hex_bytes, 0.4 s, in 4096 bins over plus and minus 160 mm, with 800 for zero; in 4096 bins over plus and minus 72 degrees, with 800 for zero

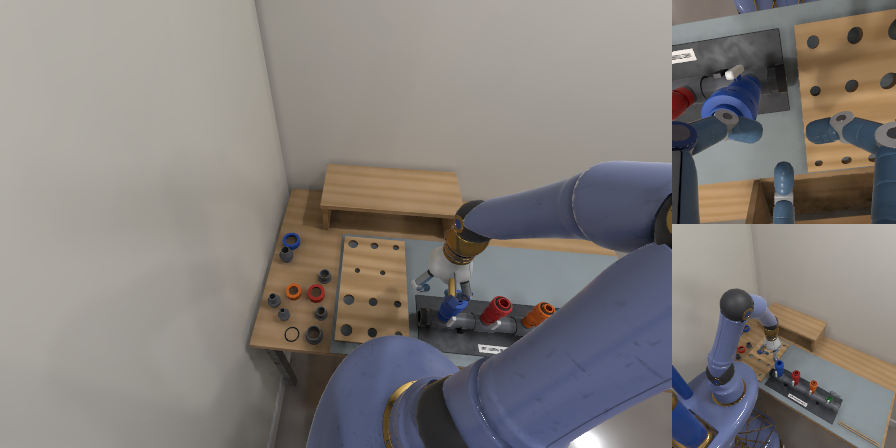R 241 641 314, -1 100 1, -72 -1 69, 41, tips 0 -28 133, 24 14 132, -25 14 133. Base. Camera 843, 0 79 62, 100 0 0

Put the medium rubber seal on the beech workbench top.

56E41E67380D7FA778B67800800800800800800800800800800800800
